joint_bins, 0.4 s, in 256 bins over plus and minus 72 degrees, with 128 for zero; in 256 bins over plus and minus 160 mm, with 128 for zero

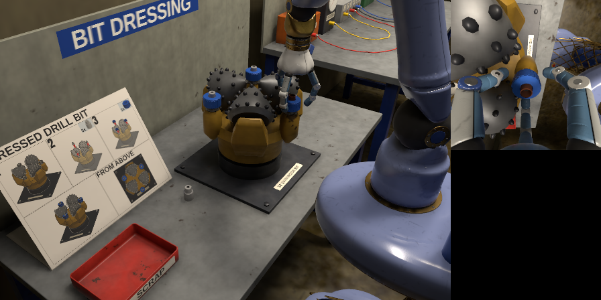R joints -35 14 -65 122 17 53 173, 384 -140 261, 0 0 -100, -85 53 0, 66, tips 0 -41 147, 36 20 147, -36 20 147. Torso joints 516. Base. Camera 65 785 758, 41 -72 -56, -87 -49 0

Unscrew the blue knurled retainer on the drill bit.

125 129 125 128 129 128 127 109 128 131 128 125 126 128 131 126 128 128 128 128 128
